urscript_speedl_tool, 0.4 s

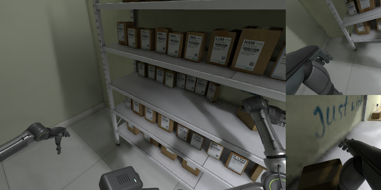R 665 543 661, 25 74 63, 93 -1 -36, 114, tips 18 -44 125, 25 154 125, 5 155 126, -15 155 122, -37 149 98. L -532 760 659, 0 100 0, 4 0 -100, 114, tips 18 13 147, 25 -124 148, 5 -124 149, -15 -125 145, -33 -123 122. Camera 1515, -1 52 85, 100 2 0

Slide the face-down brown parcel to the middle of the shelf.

speedl(in_tool([-0.002, -0.021, 0.064, 0.00, -0.01, 0.01]), a=5) # right
rq_move(0) # right
set_thumb([0.000, 0.000, 0.000]) # right
set_index([0.000, 0.000, 0.000]) # right
set_middle([0.000, 0.000, 0.000]) # right
set_ring([0.000, 0.000, 0.000]) # right
set_little([0.000, 0.000, 0.000]) # right
speedl(in_tool([-0.001, 0.000, 0.000, 0.00, 0.00, 0.00]), a=5) # left
rq_move(0) # left
set_thumb([0.000, 0.000, 0.000]) # left
set_index([0.000, 0.000, 0.000]) # left
set_middle([0.000, 0.000, 0.000]) # left
set_ring([0.000, 0.000, 0.000]) # left
set_little([0.000, 0.000, 0.000]) # left
